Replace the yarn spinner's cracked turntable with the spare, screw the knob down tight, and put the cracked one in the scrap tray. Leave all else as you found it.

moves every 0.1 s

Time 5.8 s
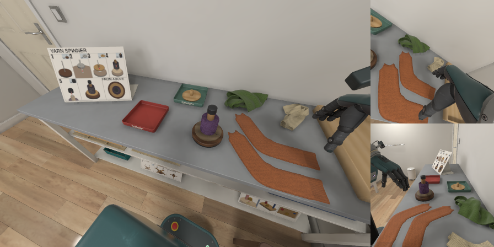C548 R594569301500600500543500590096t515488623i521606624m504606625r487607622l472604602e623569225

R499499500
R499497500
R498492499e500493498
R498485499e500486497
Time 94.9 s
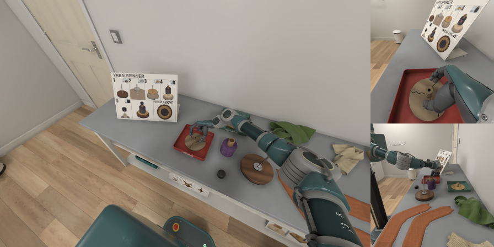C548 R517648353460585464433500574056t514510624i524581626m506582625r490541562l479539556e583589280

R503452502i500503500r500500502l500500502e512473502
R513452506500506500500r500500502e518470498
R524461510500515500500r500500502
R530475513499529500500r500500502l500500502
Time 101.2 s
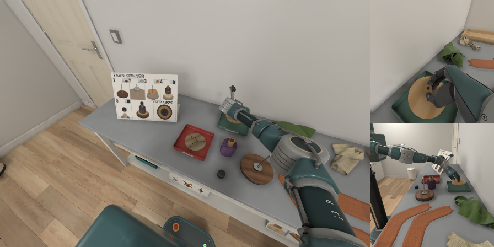C548 R584636390508581558599500486013t514531624i524561626m506557624r490540563l479540556e575582287

R499438486500498500500t502509498i499493498l500500498e531470491
R502447472500493500500t502510498i499492498m500497499r500500497l500500498e544472479
R504458460499486500500t502512497i499491497m500496498r500500497l500501498e554478465
R507471447498481500500t502513496l500501498e560484450
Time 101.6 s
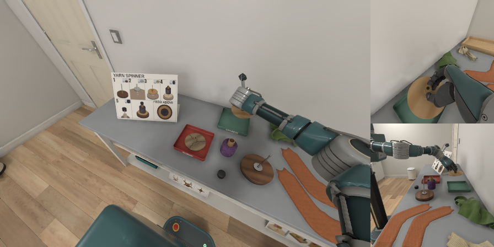C548 R585616378501581558600500499012t514531624i524560626m506556624r490540559l479540554e593571278

R507481439497478500500t503513496i498491497r500501497l500501498e559487439
R507489433497477500500t503514496i498490497m499495498l500501498e553489433
R506491432497477500500l500501498e546491427
R505492433498477500500r500501499e537491425
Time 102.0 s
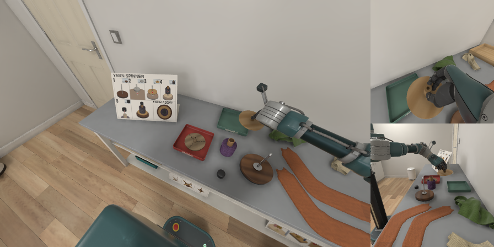C548 R588611351484583553595500530011t514532624i524560626m506556624r490541557l478542551e615566253

R505493435498477500500e529493422
R505493435497477499500e521491421
R505493435497477499500t504514496r499501499e513492418
R504494439498478499500e506493419
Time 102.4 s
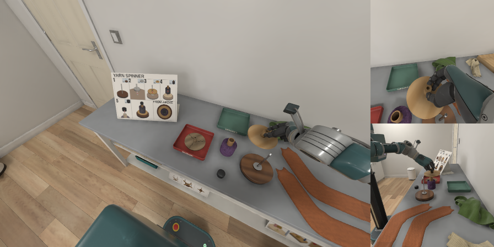C548 R589608325470585543581500558011t514532624i525560626m506555624r490542556l478542551e624563221

R503494446499481499500
R501500461499486500500
R500507478499492500500
R500510491
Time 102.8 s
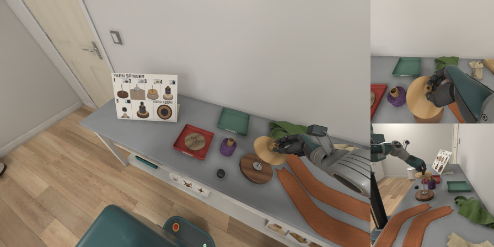C548 R590608312464586537571500570010t515532624i525561626m505553623r490542556l478542551e623561200

Ri497488496m501500500r500501500
hold
hold
hold
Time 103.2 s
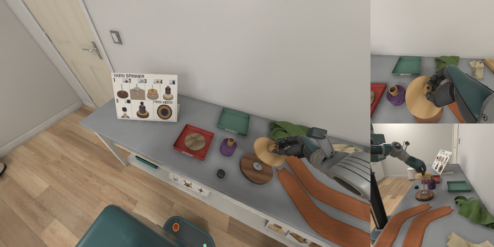C548 R590609311464586536571500571010t515532624i524561626m506553623r490543556l478542551e623561199

hold
hold
R500499499498499497500m500501501
R502498498495499494500
R502497498494500493500
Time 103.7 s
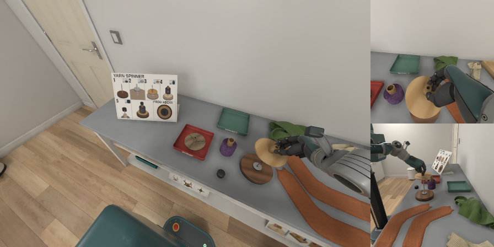C548 R592609310468589532570499571009t515532624i524561626m506553623r490543556l478542551e623561200

R501497498495500494500
R500498498497500496500
hold
hold
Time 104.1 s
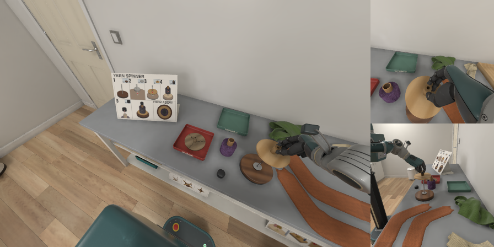C548 R592609310472591529570499571009t515532624i524561626m506553623r490543556l478542551e623561202

Ri498487495m500502501
hold
hold
R498501501499500498500
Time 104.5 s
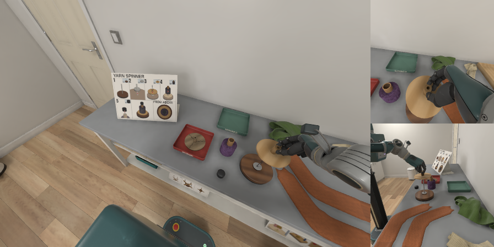C548 R592609310472591529570499571010t514532624i525561626m506554624r490543556l478542551e623561202

R498504502499500496500
R498507501
R498508500
hold
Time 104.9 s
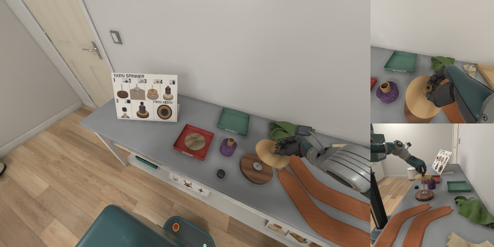C548 R592611310475592529570497571010t515533624i525561626m506555624r490543556l478542551e623561204

R499505499499500500500
hold
Rt505512497i497488496m500497498
R498503499
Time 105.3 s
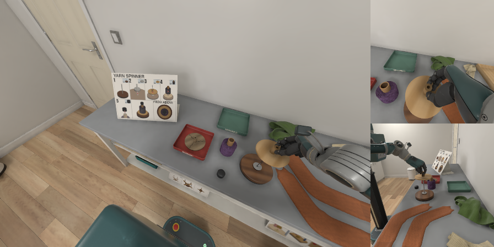C548 R593611311475593528570497571009t515533624i525562626m506554623r490543556l478542551e624561204

hold
hold
R497497499
R497493499
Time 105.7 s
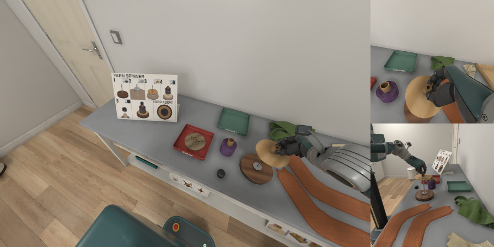C548 R593611310475593528570497571009t516533624i525562626m506552622r490543556l478542551e623561204

R498493499i497486495
hold
hold
hold
hold
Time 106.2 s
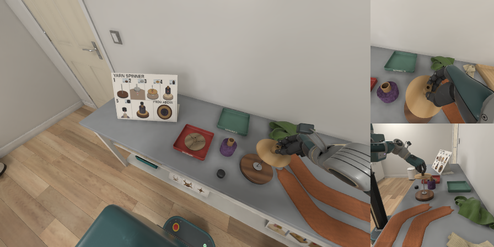C548 R592609310475593528570497571009t516533624i525561626m506552622r490543556l478542551e623561204

R498503499
R498506498
R498508498
R498507498
